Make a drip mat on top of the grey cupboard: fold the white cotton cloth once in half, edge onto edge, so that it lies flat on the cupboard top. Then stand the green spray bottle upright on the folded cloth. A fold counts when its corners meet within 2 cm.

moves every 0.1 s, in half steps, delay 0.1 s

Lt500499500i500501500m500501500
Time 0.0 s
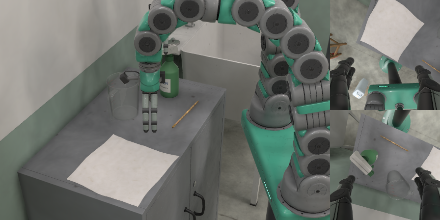C534 R496694644500600500498500400126t500425646i512574647m488574647e558616647 L487703546500600500502500600126t500575645i512426647m488426647e549621542

R497506491500504500500t500506500i500494500m500494500 L493504498500504500500t500494500i500506500m500506500
R494512475500508500500t500512500i500489500m500489500 L485510492500510500500t500488500i500512500m500512500
R488518460500518500500i500489500m500489500 L477518489500518500500t500488500i500512500m500512500
R488522451500528500500t500510499i500490499m500490499 L472520486500528500500t500490500i500511500m500511500
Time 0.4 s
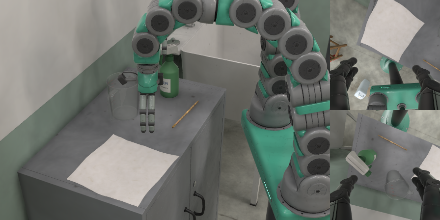C534 R495696641500600500494500400115t500433646i512566647m488566647e558616646 L485704545500600500507500600115t500567646i512435647m488435647e547622541

R485526450500534500500t500507500i500489500m500489500 L470522487500536500500t500493500i500511500m500511500
R485526450500538500500t500506500i500489500m500489500 L470520487500538500500t500495500i500511500m500511500
R484522453498540501500t500505500i500488500m500488500 L475516487501538502500t500495500i500511500m500511500
R487520456498540501500t500506500i500489500m500489500 L477516487501540502500t500494500i500511500m500511500
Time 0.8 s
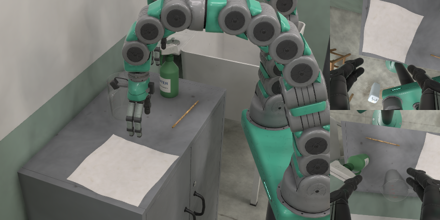C534 R492701631501600501469501405094t500442646i512553647m488553647e554617637 L479709542501600500531500595093t500558646i512448647m488448647e541624538

R488520460498540501500t500507500i500489500m500489500 L477516489501540502500t500493500i500511500m500511500
R489520461500540500500t500508500i500488500m500488500 L478516491500540500500t500492500i500511500m500511500
R490518463501538502500t500509500i500488500m500488500 L478516491500538500500t500491500i500512500m500512500
R490518463499538503500t500509500i500488500m500488500 L480516490500538500500t500491500i500512500m500512500
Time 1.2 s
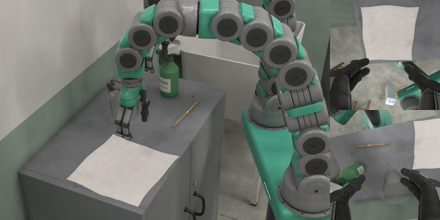C534 R490705622501600501444501417073t500450646i512540647m488540647e550619628 L474712540500600500557500582072t500550646i512460647m488460647e536627535

R490518465498540501500t500509500i500488500m500488500 L479514488500540500500t500491500i500512500m500512500
R490520465498540501500t500509500i500495500m500495500 L480514490501540502500t500491500i500505500m500505500
R490520465500540500500t500511500i500495500m500495500 L480514492499540503500t500489500i500505500m500505500
R490520465500538500500t500512500 L482514491498538501500t500488500
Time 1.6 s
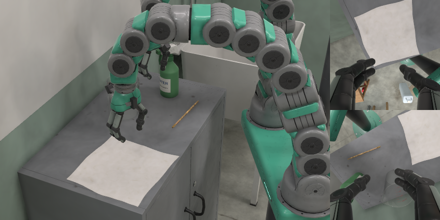C534 R488709615500600500423500437051t500461646i512529647m488529647e548621621 L470715538500600500577500563051t500539646i512471647m488471647e531629533

R491520467500538500500t500501499 L482514489500538500500t500499499
R490520465498540501500t500507498i500493498m500493498 L480516490500540500500t500493498i500507498m500507498
R490518465498540501500t500504500i500499500m500499500 L480514492500540500500t500496500i500501500m500501500
R491518467500540500500t500505499i500497499m500497499 L478514493500540500500t500493499i500503499m500503499
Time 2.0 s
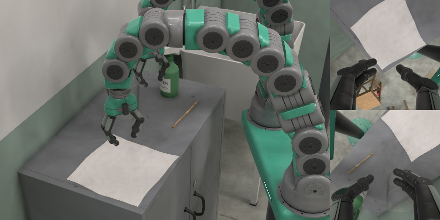C534 R486713608500600500408500461039t500469645i512524646m488524646e546624613 L466718536500600500592500539038t500531645i512476646m488476646e527632531

R491520467500540500500t500510498i500494499m500494499 L480514490501538502500t500490498i500506499m500506499
R490520465498540501500t500501500i500501500m500501500 L479514488501538502500t500499500i500499500m500499500
R490518463498538501500i500503501m500503501 L480512490501540502500i500497501m500497501
R490520463500538500500 L478514491500540500500i500495501m500495501
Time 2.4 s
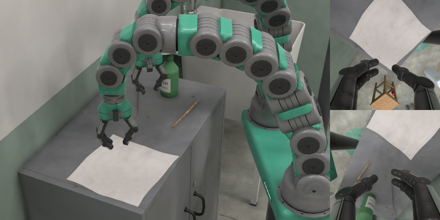C534 R484718601500600500401500488029t500476644i512522646m488522646e544627607 L462721534500600500599500512029t500524644i512478646m488478646e523635529

R489522461500540500500 L478516491500540500500
R489522461500540500500 L477518489500538500500
R488522460498538501500 L477518489500538500500
R487526456498538501500 L475520487498540501500
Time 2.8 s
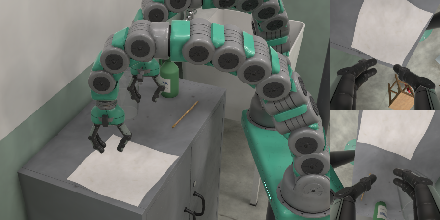C534 R482722593500600501401500516036t500473645i512526647m488526647e541632600 L457724532500600500599500484035t500527645i512474647m488474647e518638528

R488528453498538501500 L472518486499538503500
R488528451500536500500 L472518486501536502500
R488524458500530500500 L475516487500530500500
R488520464498522501500 L480516490500522500500
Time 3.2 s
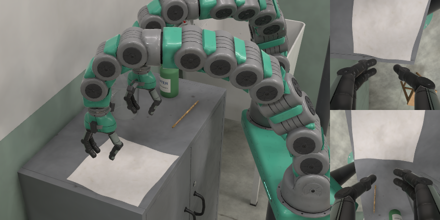C534 R479727583501600501409500542036t500473645i512526647m488526647e538637593 L451728529500600500591500458035t500527645i512474647m488474647e513642527

R492512477499512503500 L488512496500512500500
L495506497
hold
hold
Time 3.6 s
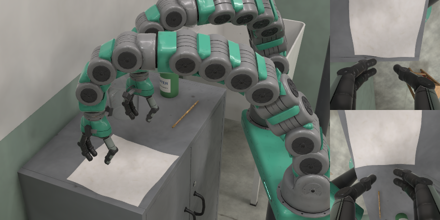C534 R478730579500600500412500548036t500473645i512526647m488526647e537639590 L449730528500600500587500451035t500527645i512474647m488474647e510645526

R499502498 L500502500
R499518496 L501518504
R496540495 L503538508
R494562494 L504562511501500502500
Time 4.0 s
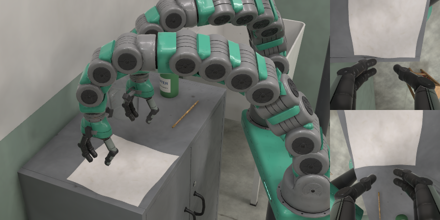C534 R478732579500600500412500548036t500473645i512526647m488526647e537640590 L449732528500600500587500451035t500527645i512474647m488474647e510645526

R490578491501502502500 L503578514
R493586492 L505584515
R492584494e482548477 L505582513501500502500
R496568495 L503566508
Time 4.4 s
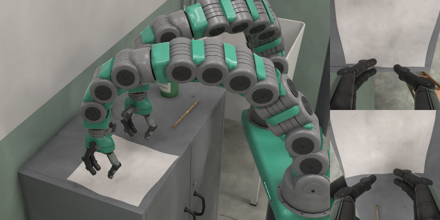C534 R476748577500600501413500549036t500473645i512526647m488526647e532647586 L450748531500600500587500451035t500527645i512474647m488474647e508651527

R495550497 L502552506
R499534498 L501536504
R500526500 L500524500
R500514500
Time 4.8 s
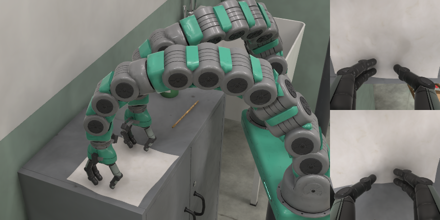C534 R475758576499600501413499549036t500473645i512526647m488526647e529654583 L450758532499600500587501451035t500527645i512474647m488474647e506656527

R500506500 L500504500
L500504500
hold
Rt500502501i500497500m500498500 Lt500498500i500502500m500502500
Rt500504500i500495500m500495500 Lt500496500i500505500m500505500
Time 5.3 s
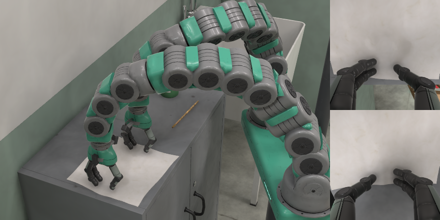C534 R475758576499600501413499549036t500473645i512525647m488525646e529655583 L450759532499600500587501451035t500527645i512474646m488474646e505656527

hold
Rt500505500i500495500m500495500 Lt500496500i500505500m500505500
Rt500504500i500495500m500496500 Lt500496500i500504500m500505500
Rt500504500i500495500m500496500 Li500504500
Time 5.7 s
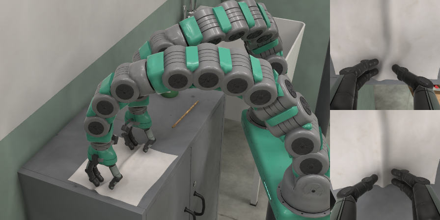C534 R475758576499600501413499549026t500477645i512520647m488520646e529655583 L450759532499600500587501451026t500523645i512479646m488479646e505656527

Rt500504500i500495500m500496500 Lt500497500i500504500m500504500
Rt500504500i500495500m500496500 Lt500497501i500504501m500504501
Rt500504500i500495500m500496500 Lt500497501i500504501m500504501
Rt500504500i500495500m500496500 Lt500497501i500504500m500504500
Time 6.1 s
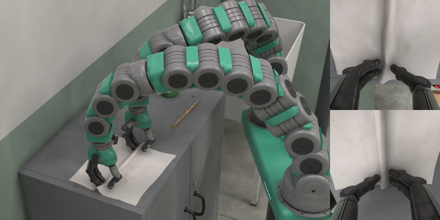C534 R475758576499600500413499549016t500482645i512515646m488516646e529655583 L450759532499600500587501451018t500519645i512484647m488484647e505656527

Ri500495500m500496500 Lt500496500i500505500m500506500
Rt500504500i500495500m500496500 Lt500495500i500505500m500506500
Ri500495500 Li500505500m500505500
Rt500503501m500496501 Lt500496500i500505500m500505500
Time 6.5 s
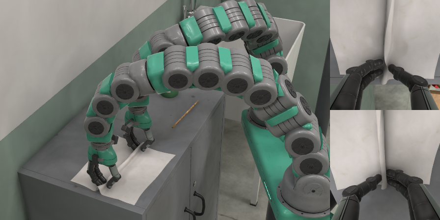C534 R475759576499600500413499549007t500486645i512509646m488511646e529655583 L450759532499600500587501451008t500514645i512489647m488490647e506656527

Rt500503501i500496501 Lt500496500i500505500m500505500
Rt500504500i500496500m500496500 Lt500496500i500505500m500505500
Rt500505500i500495500m500495500 Lt500496500i500505500m500505500
Rt500505500i500494500m500495500 Lt500496500i500505500m500505500
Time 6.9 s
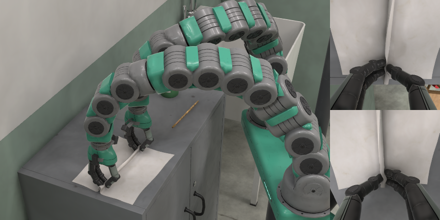C534 R475758576499600500413499549000t500489645i512506647m488507646e529655583 L450759532499600500587501451000t500510645i512495646m488495647e506656527

Rt500501500m500495500 Lt500496500i500505500m500505500
Rt500500499i500499499m500494500 Lt500495498i500504498m500505498
Rt500507497i500493497m500495498 Lt500485493i500512494m500512494
Rt500516493i500487494m500489495 Lt500476487i500519490m500519490
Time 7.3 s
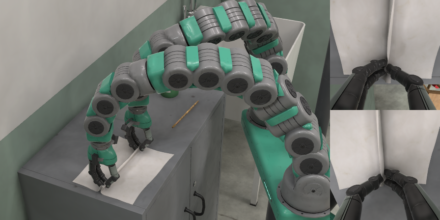C534 R475758576499600500413499549000t500489646i512504647m488503647e529654583 L450758532499600500587501451000t500510646i512496647m488496647e506656527

Rt500525487i500481490m500484490 Lt500475486i500520489m500520489
Rt500526486i500480489m500482490
Rt500525486 Li500519490
hold
R501502502 L500502500
R501492502 L500492500
R499478504 L498476501
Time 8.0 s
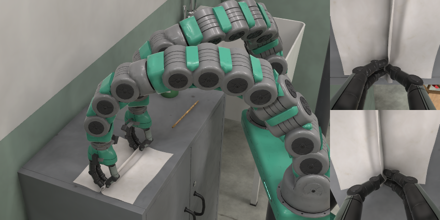C534 R475758576499600500413499549000t500492645i512503647m488503646e529655583 L450758532499600500587501451000t500509645i512497647m488497647e506656527

R498458507501500502500 L495458504501500502500
R495446510503500503500 L494446506503500503500
R493440511504500507500 L491440511504500507500
R490438514505500509500 L490438514505500509500
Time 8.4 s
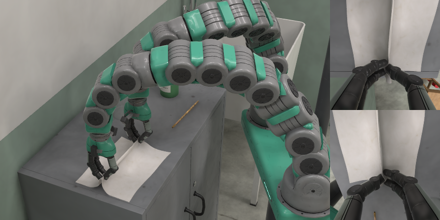C534 R474750578497600502413497549000t500492645i512503647m488503646e531651584 L449749533497600502587503452000t500509645i512497647m488497647e508653527

R489436517506498513500 L489440517506502511500
R487440517508498512500 L489442517508502512500
R489446517508500510500 L489446517506500511500
R491452516505502509500 L490450514505500509500
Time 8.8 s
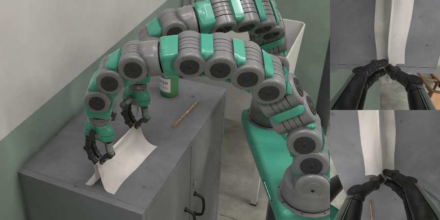C534 R472737581489599506413487548000t500492645i512503647m488503646e537645585 L447737537489599506586513451000t500509645i512497647m488497647e513646527

R494462515504500507500 L491460511504500507500
R495472510 L494470508
R496486506 L496484506
hold
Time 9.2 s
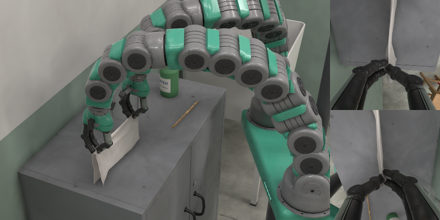C534 R470729583485599508414483548000t500492645i512503647m488503646e541642586 L445729539485599508586517452000t500509645i512497647m488497647e516642527

hold
R500500500
hold
hold
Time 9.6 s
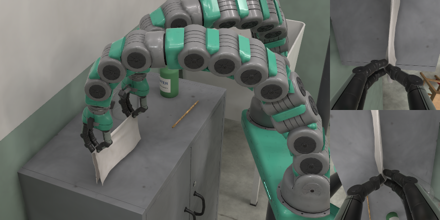C534 R470729584485599508414483548000t500492645i512503647m488503646e540642586 L445729539485599509586517452000t500509645i512497647m488497647e516642527

hold
hold
hold
hold
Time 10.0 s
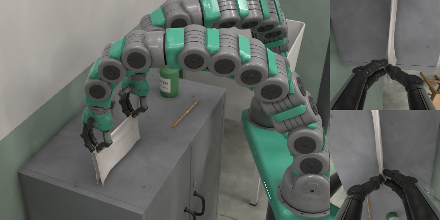C534 R470729584485599509414483548000t500492645i512503647m488503646e540642586 L445729539485599509586517452000t500509645i512497647m488497647e516642527

hold
hold
hold
hold
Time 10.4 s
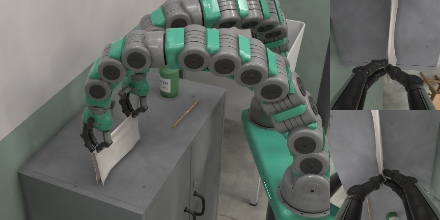C534 R470729584485599509414483548000t500492645i512503647m488503646e540642586 L445729539485599509586517452000t500509645i512497647m488497647e516642527

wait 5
R510506492501500502500 L512506492501500502500
R525512485502500506500 L525514485502500506500
R537520479504500507500 L537522479504500507500
R545530476505500509500 L542530475505500509500
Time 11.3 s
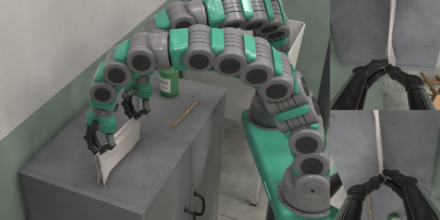C534 R473731582483598509414480548000t500492645i512503647m488503646e544642584 L448731538483598509586520452000t500509645i512497647m488497647e519641525

R545536472506500511500 L545534472506500511500
R546538474509500514500 L545540472506500513500e552506440
R546540474509500514500 L546544474509500514500e548512437
R542540475509500514500 L544542474509502514500
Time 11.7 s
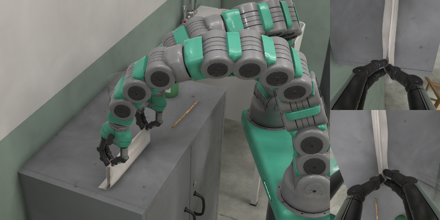C534 R482738577475596514416471547000t500492645i512503647m488503646e556647575 L457738533475596513584529453000t500509645i512498647m488497647e528641516

R543544477509500514500 L543544473509500514500
R542542475509500514500e567540462 L544544474509500514500
R543542477509500514500e561536469 L544542474508500512500
R541540478508500512500e554530473 L540540476508502510500
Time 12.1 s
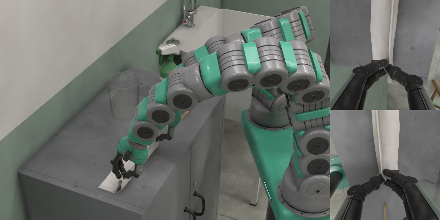C534 R491747572466592519420461545000t500492645i512503647m488503646e571656567 L466747528465592519580540455000t500509645i512498646m488497647e538644505

R534532482505500509500e542522480 L533534480505502509500
R528526484504500505500e531518485 L528528484504500507500
R523520486e525514487 L523524488
R518516490501500504500t500523486m500483490e518510492 L517520488503500503500t500476486i500518490
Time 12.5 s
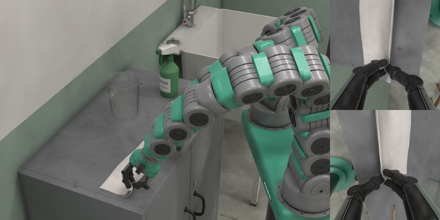C534 R497753568460589522422454543000t500492645i512503647m488503646e580661562 L473753524460589522578546457000t500509645i512498646m488497647e545648497

R511510494t500516491i500488493m500489494e511504496 L510512492t500483491i500511494m500512493
Rt500502497i500502497m500502498e504502499 Lt500497497i500497498m500498498
Rt500492500i500512499m500511500 Lt500507500i500487500m500488500
Rt500490501i500513500m500513501 Lt500509500i500486500m500487500
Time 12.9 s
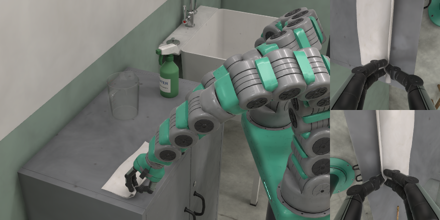C534 R499755567459588523423453543000t500492644i512505646m488505646e582662561 L474755523459588523577547457000t500509645i512496646m488495646e547649494

Rt500489502i500513501m500513501 Lt500511501i500486501m500488501
Rt500495501i500506501m500506501 Lt500505501i500494501m500494501
Rt500499500i500501500m500501500 Lt500501500m500499500
R502500499499500498500t500497500i500502500m500502500 L502500499499500498500t500503500i500497500m500497500
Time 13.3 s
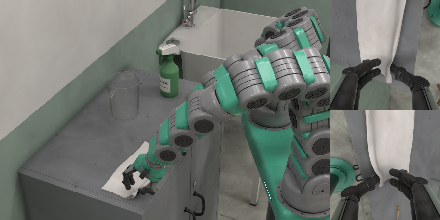C534 R499755567459588523423453543018t500482646i512517646m488517647e582662561 L474755523459588523577547457018t500518645i512483646m488483647e546649494

R509502495494500489500t500494500i500506500m500506500 L509502495494500487500t500506500i500494500m500494500
R516502490488500479500i500506500 L514502491486500477500
R516502490483500470500 L516502490481500470500
R513502489481500468500 L514502491481500468500
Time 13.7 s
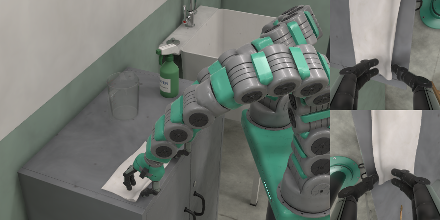C534 R502756566468593518419463545028t500477646i512522646m488522647e578659563 L477756522468593518581536455028t500523646i512478647m488478647e544647497

R513502489480500467500 L515504493480500467500
R516502490480500467500 L516504492480500467500
R516502490483500468500 L514502491481500468500
R514502491485500474500 L515502493485500474500
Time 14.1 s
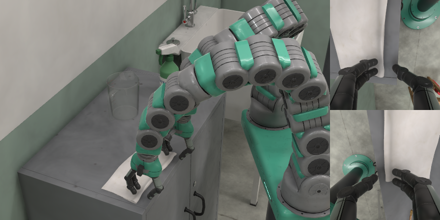C534 R505756564490599505413489549030t500476646i512523646m488523647e563649571 L480756519490599506587512452030t500524646i512477647m488477647e535645508

R509504495490500484500 L509502495490500484500
R504502499496500493500
hold
hold
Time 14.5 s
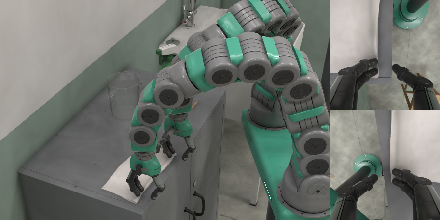C534 R507756563500600500413500549030t500476646i512523646m488523647e555647576 L482757519500600501587501451030t500524646i512477647m488477647e530645513

R504480499t500497500i500502500m500502500 L501478497t500503500i500498500m500497500
R506456500t500492500i500508500m500508500 L504454494t500508500i500492500m500492500
R506428506t500488500i500512500m500512500 L513428487t500512500i500488500m500488500
R505414520500504500500 L520414478499500498500
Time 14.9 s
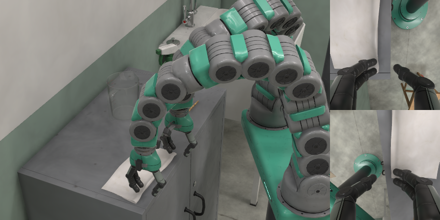C534 R508751563500600500413500549038t500472646i512527647m488527647e557645577 L483751518500600501587501451038t500529646i512473647m488473647e532642513

R501414546500508500500 L528404463
R498424575502510499500 L536404450
R497436592501510497500 L543410439
R494442599502512499500 L546418436
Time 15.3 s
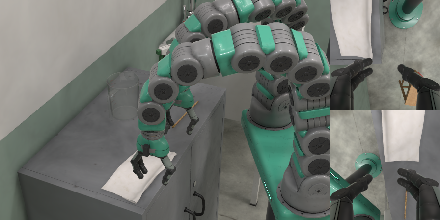C534 R508734574499600500415500553054t500464646i512535646m488535647e563636586 L490731510499600500587501451054t500536646i512465647m488465647e544633509

R494444601502514499500 L545424434
R494446601502516499500 L539432440
R492444602503516501500 L530446452
R490444603504516501500 L521462468
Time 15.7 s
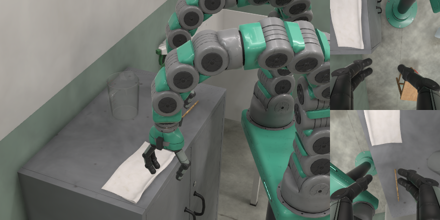C534 R507722594499600499421500562054t500464646i512535646m488535647e565628599 L498716497499600501587501451054t500536646i512465647m488465647e557627501

R492446602504516499500 L511480483
R495448603504516499500
R493448604503516501500
R494448606503516501500 L500500500
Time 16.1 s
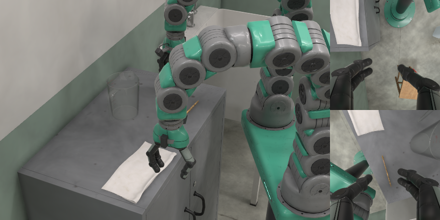C534 R506711615499600500429499570054t500464646i512535646m488535647e567623610 L500713494500600500587500451054t500536646i512465647m488465647e561625499

R494452606502516499500
R492456608502514499500
R491462611504514501500
R494466612504512501500
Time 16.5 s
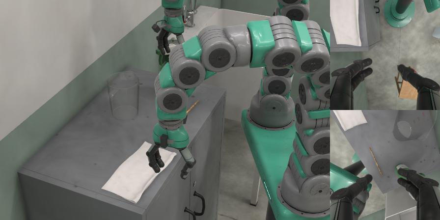C534 R504701637498600501436498577054t500464646i512535646m488535647e566618622 L501713494500600500587500451054t500536646i512465647m488465647e561625499

R494472606502510499500
R493478597502506499500
R495486578
R495492554
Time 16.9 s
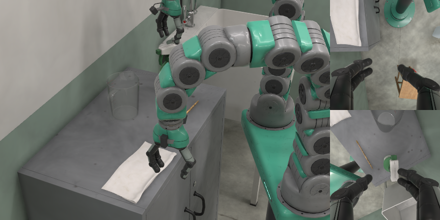C534 R503696657499600501441498581054t500464646i512535646m488535647e563615635 L501713494500600500587500451054t500536646i512465647m488465647e561625499

R497496528
hold
hold
hold
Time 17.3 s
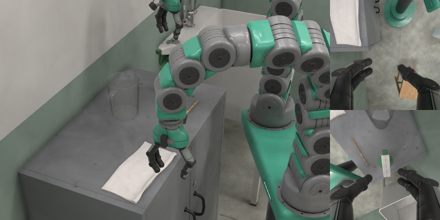C534 R502695663499600502441498581054t500464646i512535646m488535647e562615640 L500713494500600500587500451054t500536646i512465647m488465647e561625499

R499514503t500505500i500495500m500495500
R498532507500496500500
R498548507500494500500t500501500i500499500m500499500
R500556506500494500500t500506499i500496499m500495499
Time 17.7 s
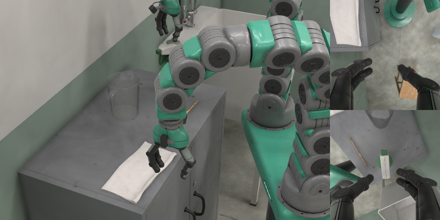C534 R502699664498600502440497580047t500468646i512532647m488532647e561616640 L500713494500600500587500451054t500536646i512465647m488465647e561625499

R501554504500496500500t500501500i500498500m500498500
R499544503t500505499i500497499m500496499
R501536502t500499500i500500501m500501500
R501528502m500501500
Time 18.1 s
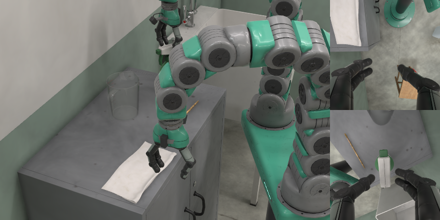C534 R502710664499600502438498578042t500471645i512529646m488529646e559619642 L501713494500600500587500451054t500536646i512465647m488465647e561625499

R498514501
hold
hold
Rt500504500i500494499m500495500
hold
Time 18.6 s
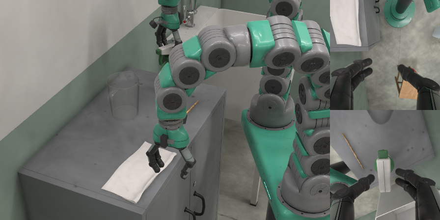C534 R502712664499600502438498578044t500469645i512530647m488530646e558620642 L501713494500600500587500451054t500536646i512465647m488465647e561625499

Rt500504500
Rt500504500i500495500m500495500
Rt500504500m500495500
Rt500504500i500496500
